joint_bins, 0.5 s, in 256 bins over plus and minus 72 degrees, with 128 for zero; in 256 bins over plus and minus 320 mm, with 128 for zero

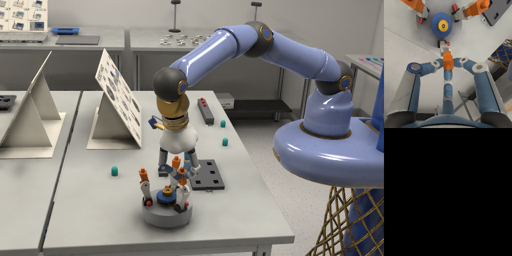R joints -15 61 38 52 -33 90 -141, 545 272 990, -19 -17 -97, -97 -9 21, 13, tips 0 -17 146, 16 9 146, -7 4 142. Torso joints 591. Base. Camera 689 1241 1526, -15 -91 -39, -99 14 4

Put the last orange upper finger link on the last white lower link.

123 137 126 111 129 139 129 0 128 128 128 128 128 128 128 128 128 128 128 128 128
